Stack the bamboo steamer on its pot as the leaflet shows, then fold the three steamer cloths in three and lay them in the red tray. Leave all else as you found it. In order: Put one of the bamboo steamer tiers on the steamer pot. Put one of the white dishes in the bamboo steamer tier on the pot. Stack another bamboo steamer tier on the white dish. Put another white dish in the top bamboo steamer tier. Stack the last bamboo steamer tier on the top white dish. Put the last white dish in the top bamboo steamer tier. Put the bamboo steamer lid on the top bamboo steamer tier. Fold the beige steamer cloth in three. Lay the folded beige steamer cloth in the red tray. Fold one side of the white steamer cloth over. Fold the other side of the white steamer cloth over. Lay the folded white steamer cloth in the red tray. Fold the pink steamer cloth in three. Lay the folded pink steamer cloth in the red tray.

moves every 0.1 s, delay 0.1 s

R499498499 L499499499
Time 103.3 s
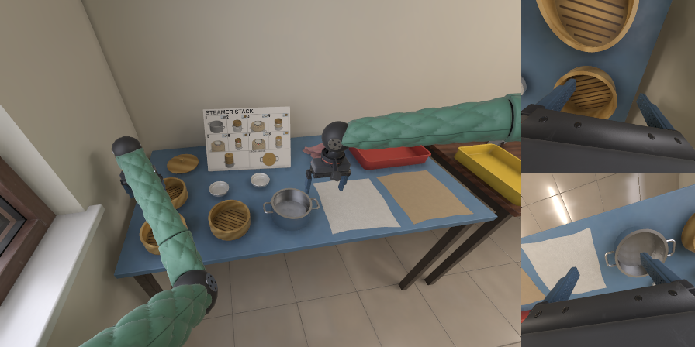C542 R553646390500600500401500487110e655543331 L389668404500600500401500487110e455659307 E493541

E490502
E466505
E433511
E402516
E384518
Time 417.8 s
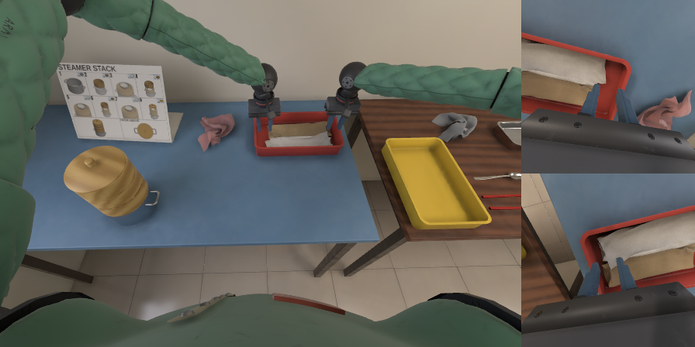C555 R570663414496600500400496496030e655567326 L502662411503600500400503496030e411529363 E500555

hold
hold
hold
hold
L481499497505502500500e476518498
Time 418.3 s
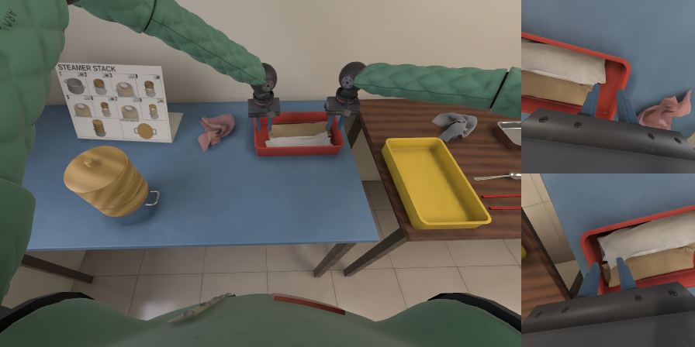C555 R570663414496600500400496496030e655567326 L502662411503600500400503496030e413526363 E500555

L463500495509504500505e450528493
L454502495511503500500e439535488
L456501496512503500500e442539485
L457503496512504500500e443540481
L458504495511504500500e453528481
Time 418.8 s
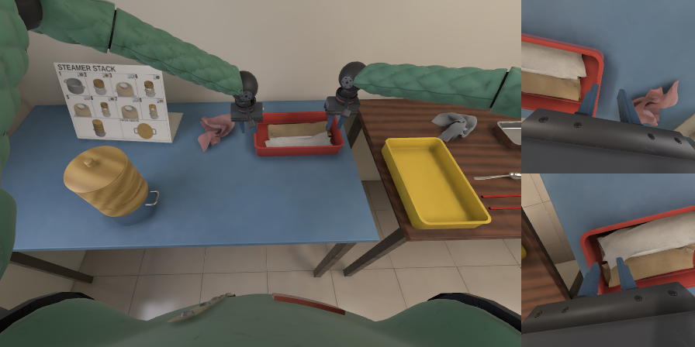C555 R570663414497600500400497496030e655567326 L486662409503599515400503502035e387536357 E500555

L459503493511503500500e461516481
L458501493512503500500e456521476
L459506494511503500503e460525476
L459510495510503500500
L467510497508503500500
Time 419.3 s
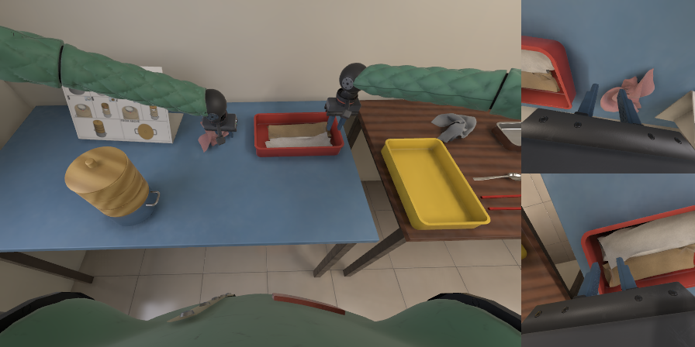C555 R570664414496600500400496496030e655568326 L463666407505593536400502509035e361548343 E500555

L475509497506502500496
L479511498505501501500
L481513498505501501500e493512494
L481514499505502500500e492512493
L482513499504502500500e492511493
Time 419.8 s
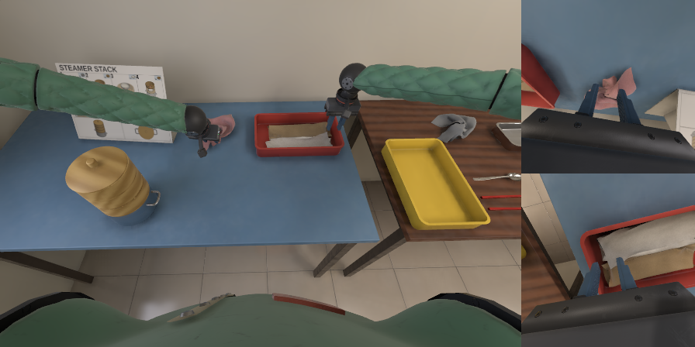C555 R570663415496600500400497496030e655567327 L449672406506589546401500513034e350554335 E500555

L487507499e497508497
L495502499501500500500e504505503
hold
hold
hold
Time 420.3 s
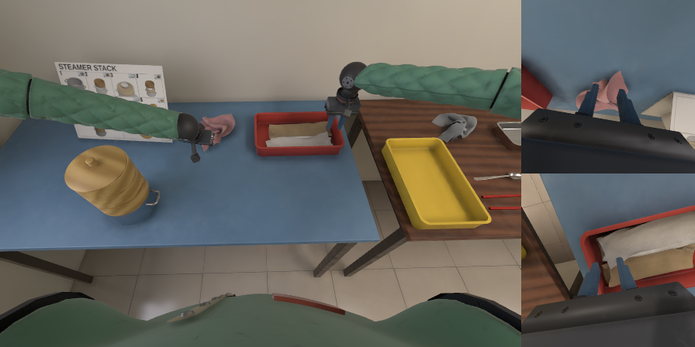C555 R570663415497600500400497496030e656567327 L444675406507587549401499514034e347556332 E500555

hold
L500503501
L500508504
L500511506
L500510507
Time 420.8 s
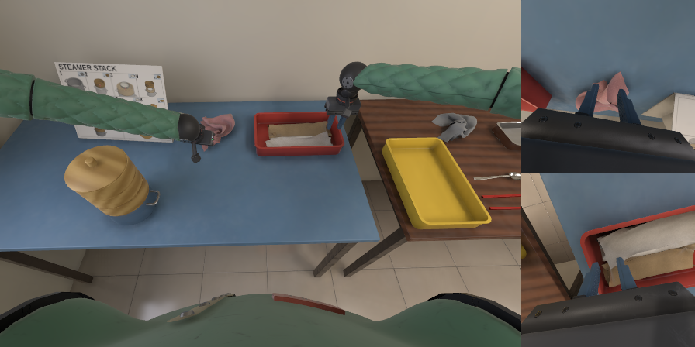C555 R570663415497600500400497496030e656567327 L444678408507587549401499514034e348558333 E500555

L500511507
L499511507e511506509
L499509506
L500506504
L500506502
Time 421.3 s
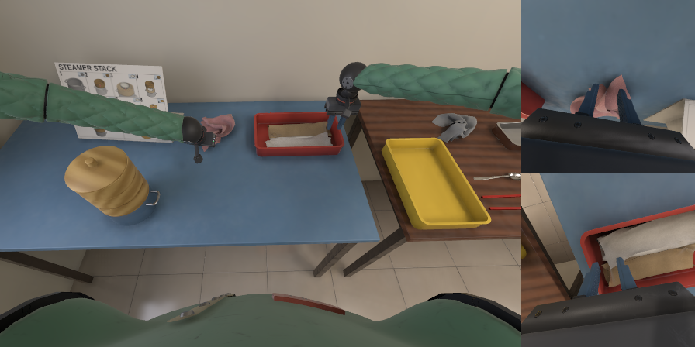C555 R570663414497600500400497496030e655567326 L444684412507587549401499514034e351561335 E500555

L499506501
L500503500
hold
hold
hold
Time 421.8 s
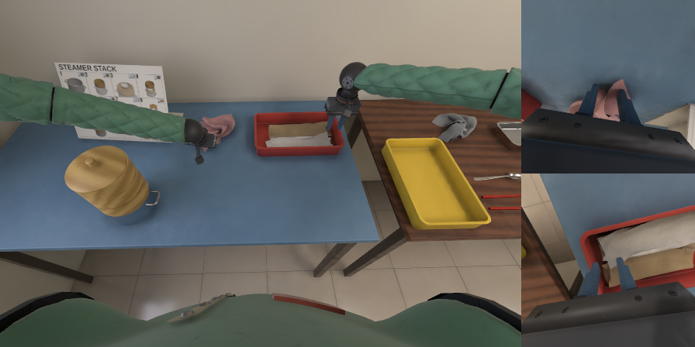C555 R570663414496600500400497496030e655567327 L444687413507587549401499514034e352563336 E500555

L499499499500500500493
hold
hold
hold
L500498499500500500493
hold
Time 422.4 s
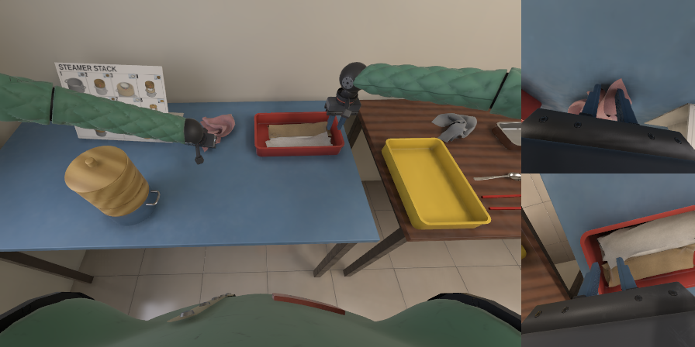C555 R570663414496600500400497496030e655567327 L444687413507587549401499514020e352563336 E500555

hold
hold
L500499499501500500494
hold
hold
hold
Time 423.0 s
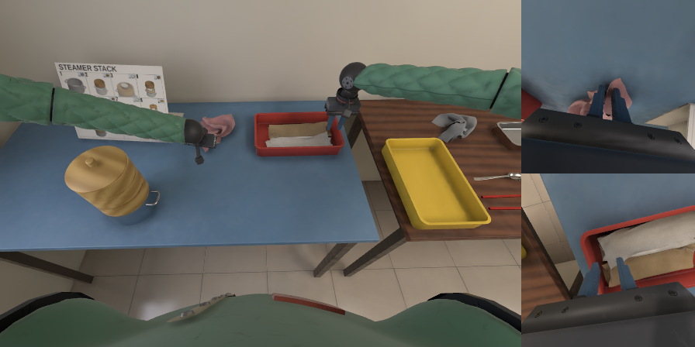C555 R570663414496600500400496496030e655567327 L444687413507586550401499514014e351563335 E500555

hold
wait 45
L499499498500500500495
hold
L500499499500500500495
L500498499500500500497
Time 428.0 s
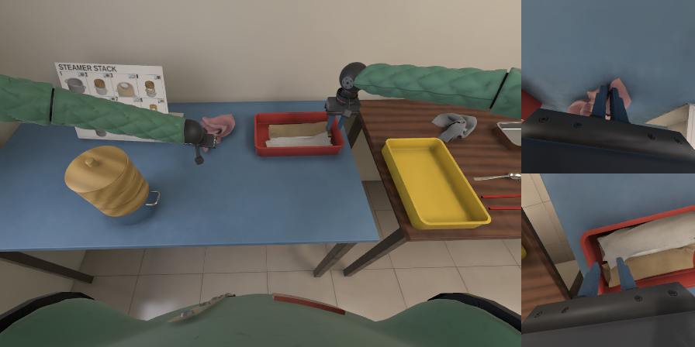C555 R570663414496600500400497496030e655567327 L444687413507586550401499514008e351563335 E500555

hold
L500499499500500500507
L500499499
hold
hold
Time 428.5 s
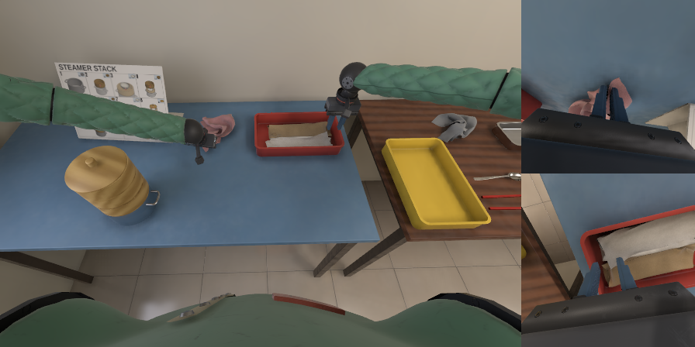C555 R570663414496600500400496496030e655567327 L444687413507587550401499514008e351563335 E500555

L499499499500500500497
hold
L500499499500500500507
L500498499500500500497
hold
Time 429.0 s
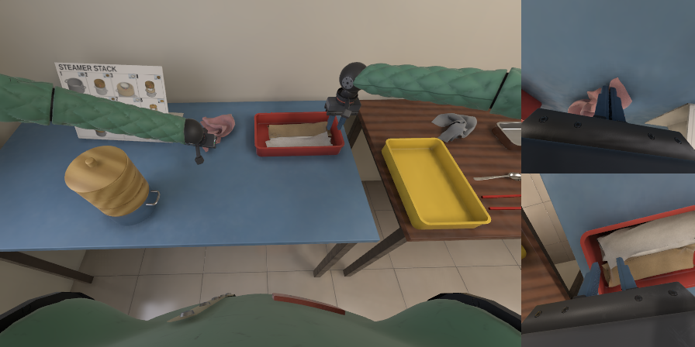C555 R570663414496600500400497496030e656567327 L444687413507587550401499514008e351563335 E500555

L500499499500500500497
L500499499500500500497
hold
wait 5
R499495491504495503500 L500490498
R498491483507490507500 L500482498e502489503
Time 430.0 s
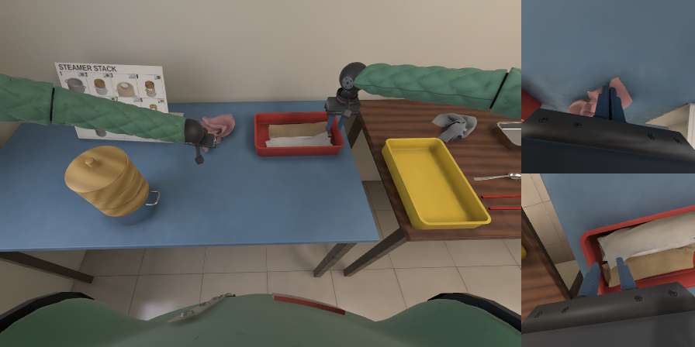C555 R570663414496600501400496495030e657567325 L444686413506587549401499514002e351562335 E500555

R499488479508488508500 L501479498e503487504
R498488480509487508500 L502480498e504492504
R496489481508487508500 L502479499499502500500e500497500
R494489482508488508500 L501477499499504501500e495498496
R494490481508488509500 L502472501499505502500e498491499
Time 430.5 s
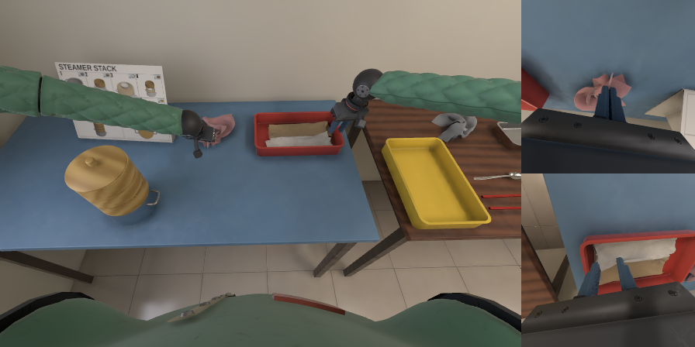C555 R569658405481597512405485473030e666567314 L445676413507587549401499515002e349557335 E500555

R497490481508488509500 L506468502498507502500e503480504
R498489481508487508500e512500481 L507463502498508502500e506474506
R496489481508487508500e510499483 L506464500498508503500e507474504
R495489481508488509500 L505464499497509503500e507474505
R495490480508488508500 L505466497497509503500e505476503
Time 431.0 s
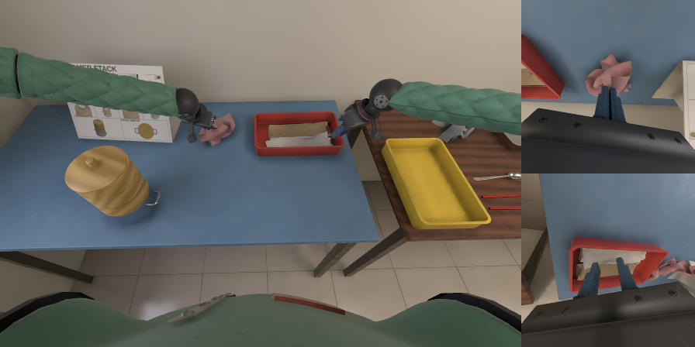C555 R567653395462590520417477448030e676566300 L448659414510589546404496528002e347546333 E500555

R493490480509488508500 L506466497498508502500e506477503
R491491481508488509505 L506468495498508502500e507478503
R491492482508487509500 L506465493497511503500
R491493482508487508500 L507462490496513504500
R490493482509488508500 L510459487496513504500
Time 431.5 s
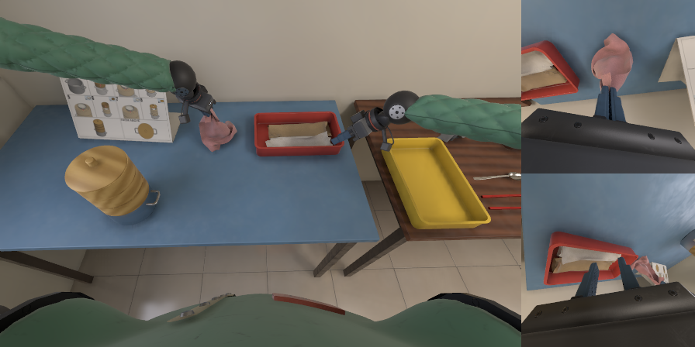C555 R563648385442578522438475426035e682567287 L452639411513592538412493547002e348529331 E500555

R489494482509488508500 L513459486496513504500e509475502
R489495482508488508500 L514461486496513504500e511475503
R489495481508487509503 L513462486497513504500
R488495481508487509500 L511463486497512504500
R486495482508488508504 L511462485496512504500
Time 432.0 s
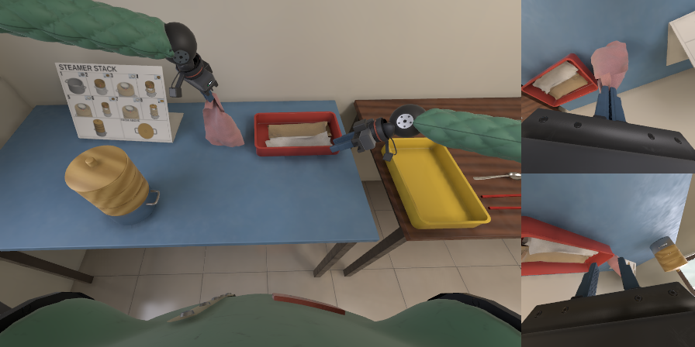C555 R558646376427566519459480411037e684570281 L458620405514594530425490566002e349518330 E500555

R485495481509487508500 L514462484496513504500e511481503
R487495481509487508500 L516465483496513504500e514481505
R488495481508488508500 L517470480496513504500e514485506
R488495481508488508504 L517475478497513504500e513488506
R488495482508487509500 L516480477497512503500e512490506
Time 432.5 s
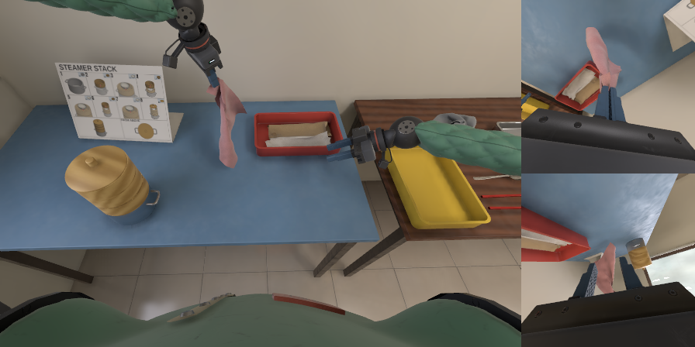C555 R551644366415552510483490402041e685576277 L467601397512597520444490582002e353507329 E500555

R488495483508488508500 L516483475496512503500
R493496489505493505500 L516486476497511504500
L517488475497511504500
L518490474497512503500
L518492473496512503500e518494511
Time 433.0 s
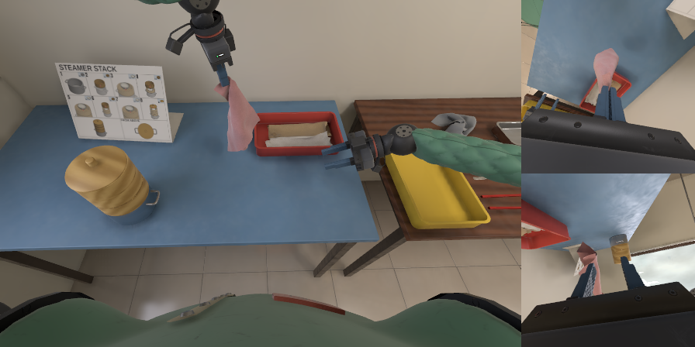C555 R547642360409541500499500400045e684581276 L476593384509599512464492593002e359501331 E500555

L518493472496512504500e519491511
L518493473497511503500
L519493473497511503500
L519493474497511503500
L519492474497512504500e525494513
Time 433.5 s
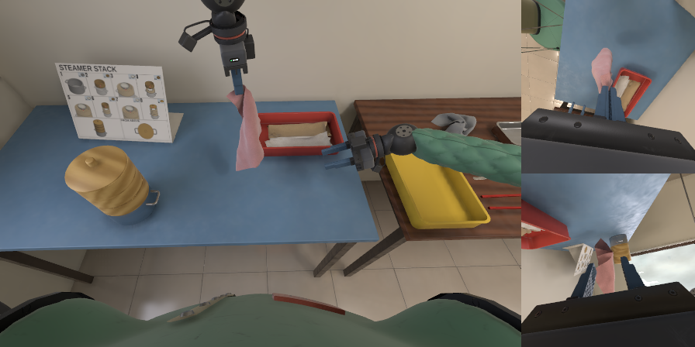C555 R547643360409541500499500400045e684581276 L487589370504600505486496599002e367497336 E500555

L518491476497511503500e524493511
L512494484498507502500
hold
hold
hold
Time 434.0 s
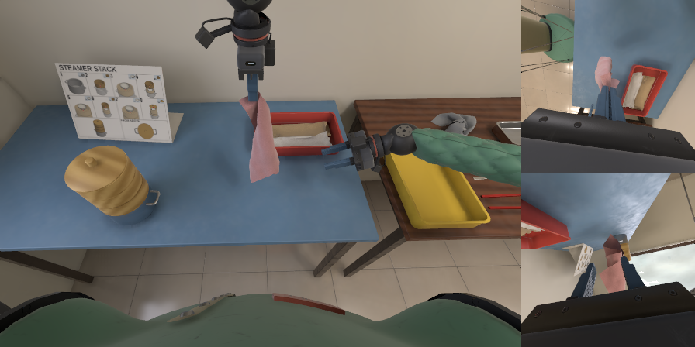C555 R547643360409541500499500400045e683581276 L494586361500600501501499600002e375493339 E500555

hold
hold
hold
hold
L499498499
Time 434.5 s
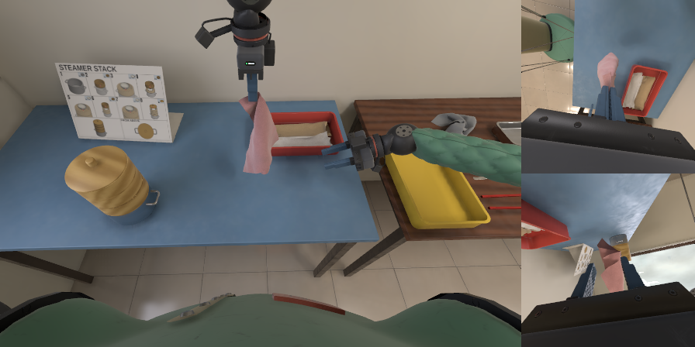C555 R547642360409541500499500400045e684581276 L494587361500600500501500600002e376493339 E500555

hold
hold
hold
hold
hold
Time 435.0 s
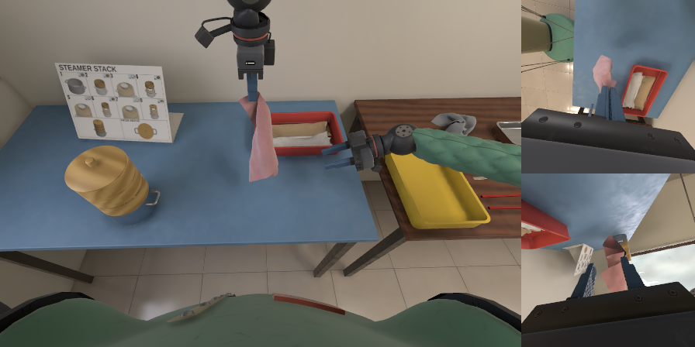C555 R547642360409541500499500400045e684581276 L494586361500600500501500600002e376493339 E500555

hold
hold
hold
hold
hold
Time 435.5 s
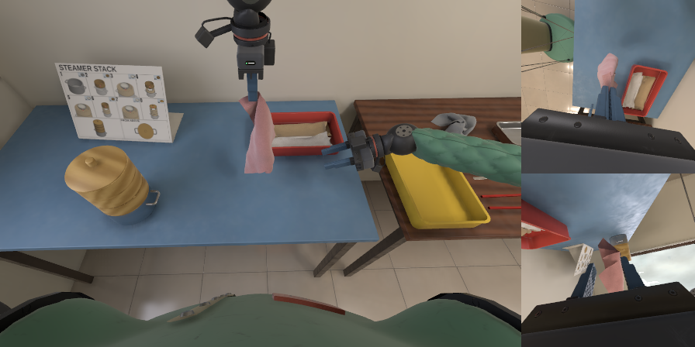C555 R547642360409541500499500400045e684581276 L494586361500600500501500600002e376493339 E500555

hold
hold
hold
hold
hold
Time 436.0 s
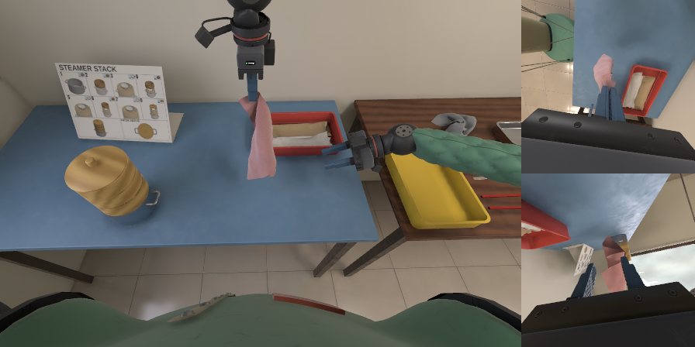C555 R547642360409541500499500400045e684581276 L494586361500600500501500600002e376493339 E500555

hold
hold
hold
hold
hold
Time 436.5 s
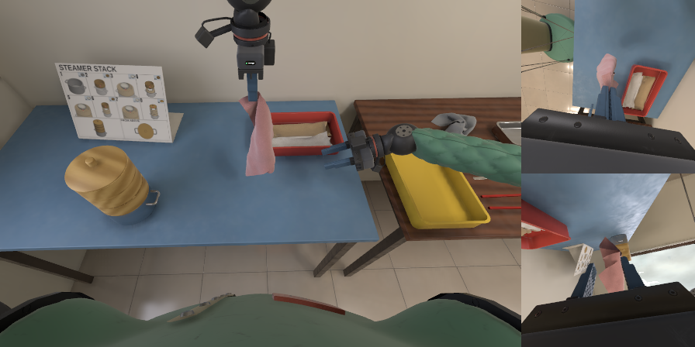C555 R547642360409541500499500400045e684581276 L494586361500600500501500600002e376493339 E500555

hold
hold
hold
hold
hold
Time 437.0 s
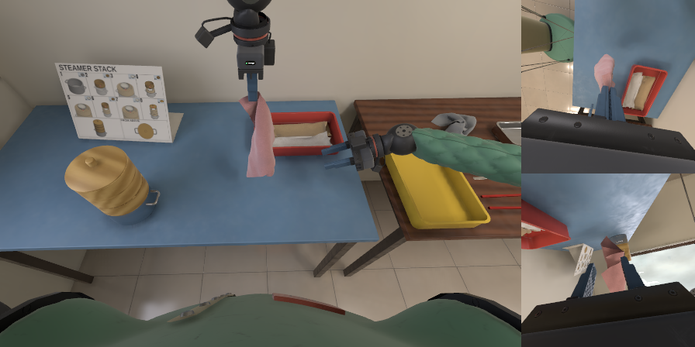C555 R547642360409541500499500400045e684581276 L494586361500600500501500600002e376493339 E500555

hold
hold
hold
hold
hold
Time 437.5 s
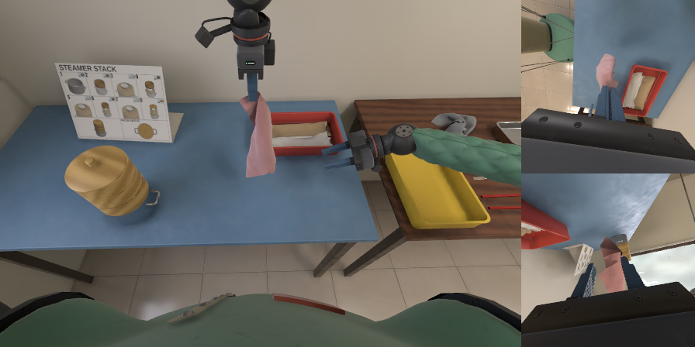C555 R547642360409541500499500400045e684581276 L494586361500600500501500600002e376493339 E500555

hold
hold
hold
hold
hold
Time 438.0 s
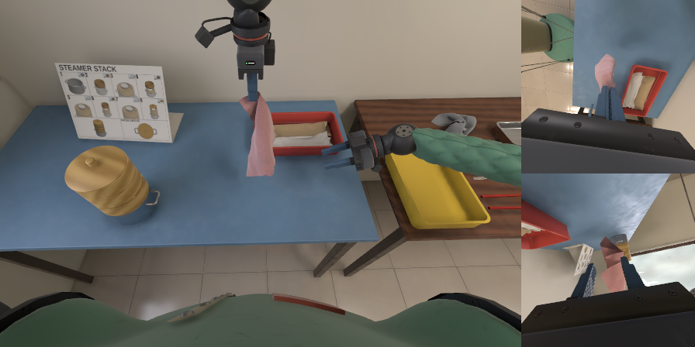C555 R547642360409541500499500400045e684581276 L494586361500600500501500600002e376493339 E500555

R494495497499500500500 L499498498500503500500
R489491495498500501503 L499498498500507500500
R487490495 L498499498500509500500
R488490495498500501495 L498499498500510499500
R489489495498500502500 L498499498500512499500
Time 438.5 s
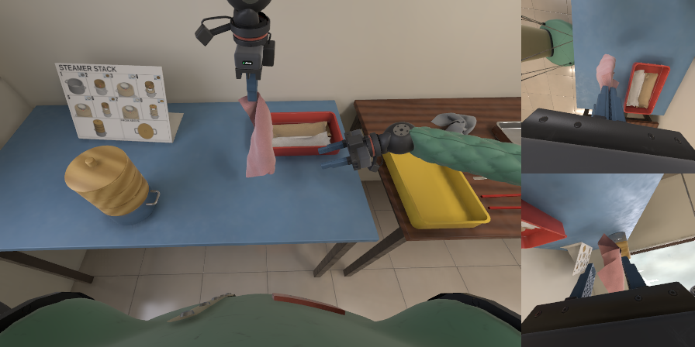C555 R543640359409540499499497400048e683581277 L494586361500600500511500599002e375494339 E500555

R489490496498500502500e497502508 L498499498500512500500
R489490495498501502500e496501509 L499499498500513500500
R490490495498501502500 L499499498500514500500
R489490494498500502500 L499499498500516500500e503507505
R487490495498500502497 L499498498500516500500
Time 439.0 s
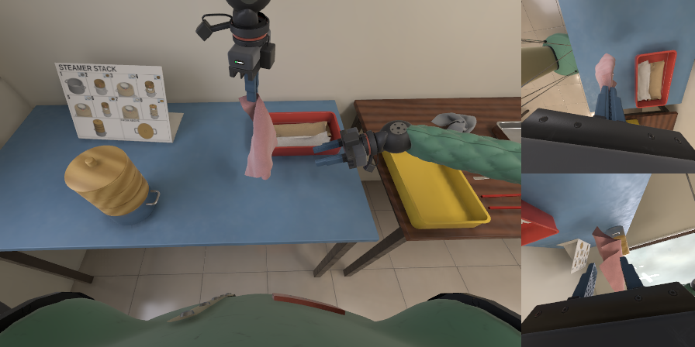C555 R538635357407537499499493400042e683581279 L494586360500600500535500594002e374497340 E500555

R488490495498500501507 L499498498500516500500
R489490495498500501500 L499499499500516500500
R489490495498500502500 L499500499500517500500e502508505
R488491495498500502500 L499499499500517500500
R489490496498500502500 L499498499500517500500
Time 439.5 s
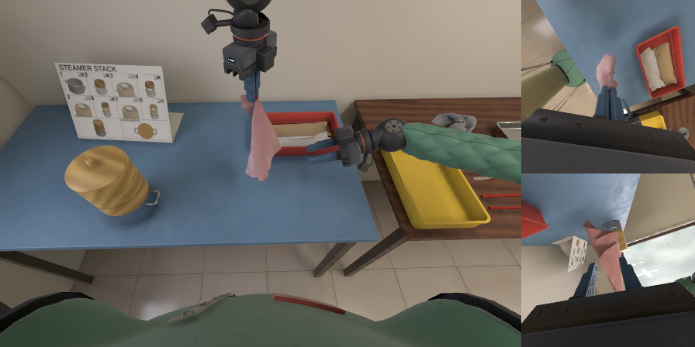C555 R532630354406534497499489401039e682581281 L494586360500600500563500578002e373499341 E500555

R489490496498500502497 L499498499500517499500
R488490496498501501500 L499499499500517499500e501507504
R487490496498501501500 L499499498501516500500
R488490495498500502500 L499499498501515500500
R488490495498500502500 L499499498500515500500
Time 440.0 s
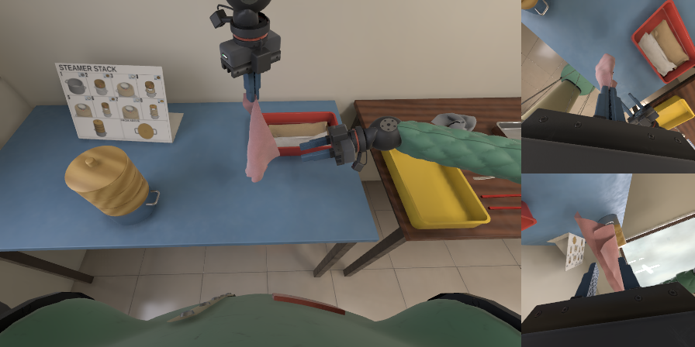C555 R526625353405531497499485401036e680582284 L494586360500600500584500554002e373502341 E500555

R489490496498500502500 L499498499500513500500
R488490496498500502500 L499498499500513500500
R488491495498500501503e495501510 L499499498500512500500e502505503
R489492495498500501500e495501510 L499499498500511500500
R493495496e497503506 L499499499500509500500
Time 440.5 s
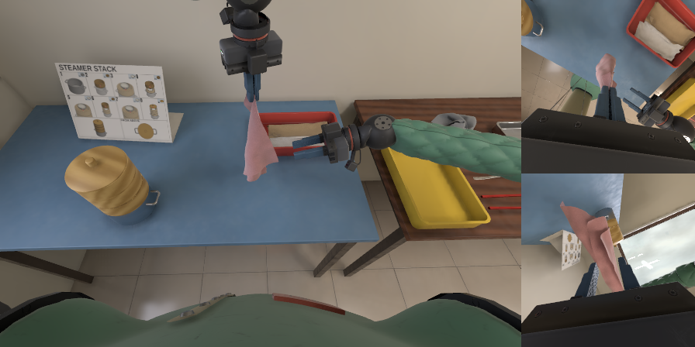C555 R520621351404528495499481402036e679583287 L494586360500600500595500532002e372504342 E500555

R497497498500501501495e498503503 L499499499500507500500
Re498502503 L499499498500505500500
hold
L499499499
hold
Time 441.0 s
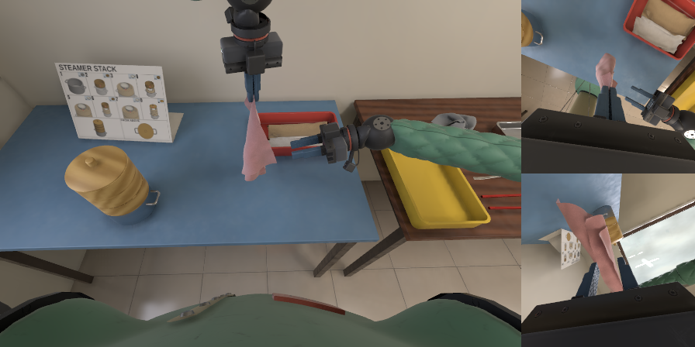C555 R519620350404526496499480402034e678583288 L494586360500600500597500523002e372505342 E500555

hold
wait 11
R492501499
R485504499
R482505500
R483504500
